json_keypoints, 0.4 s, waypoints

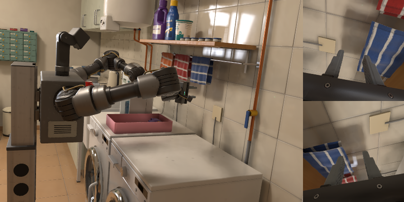R 722 -47 1153, 92 40 -5, -4 -2 -100, 39. L 722 137 1152, 98 -18 -5, 4 -1 100, 41. Base. Camera -55 -1429 1375, 36 92 -18, 93 -35 8
{"right": {"points": [612.2, -94.8, 1158.4, 723.4, -46.4, 1182.1, 721.0, -47.9, 1123.2]}, "left": {"points": [604.5, 159.1, 1157.2, 723.7, 136.5, 1182.1, 720.9, 137.4, 1121.1]}, "base": [0.0, 0.0, 0.000]}

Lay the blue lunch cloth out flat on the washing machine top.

{"right": {"points": [650.3, -41.1, 1082.6, 740.7, -11.7, 1161.5, 765.1, -3.4, 1108.4]}, "left": {"points": [644.2, 181.1, 1082.5, 738.6, 174.1, 1162.3, 765.2, 172.5, 1107.3]}}
